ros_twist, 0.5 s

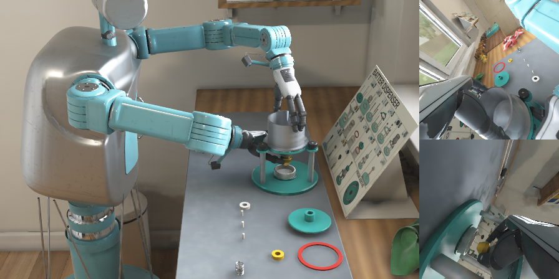R 584 -62 77, 83 -42 -37, 46 89 2, 15, tips 15 27 124, 15 67 126, 6 46 63. L 590 -66 196, 0 0 -100, -41 91 0, 96, tips 15 10 124, 21 -104 125, 3 -101 125. Base. Camera 448 -1522 865, -4 89 -45, 100 3 -3

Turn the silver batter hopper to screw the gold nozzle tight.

right_twist: {linear: {x: 0.000, y: 0.000, z: 0.000}, angular: {x: 0.00, y: 0.00, z: 0.00}}
right_gripper: {position: 0.000}
right_thumb: {thumb_x: -0.003, thumb_y: -0.001, thumb_z: 0.001}
right_index: {index_x: 0.000, index_y: 0.000, index_z: 0.000}
right_middle: {middle_x: 0.000, middle_y: 0.000, middle_z: 0.000}
left_twist: {linear: {x: 0.001, y: -0.002, z: -0.002}, angular: {x: 0.01, y: 0.02, z: 0.73}}
left_gripper: {position: 0.096}
left_thumb: {thumb_x: 0.002, thumb_y: 0.020, thumb_z: -0.005}
left_index: {index_x: -0.001, index_y: -0.014, index_z: -0.003}
left_middle: {middle_x: -0.002, middle_y: -0.011, middle_z: -0.001}
cmd_vel: {linear: {x: 0.000, y: 0.000}, angular: {z: 0.000}}
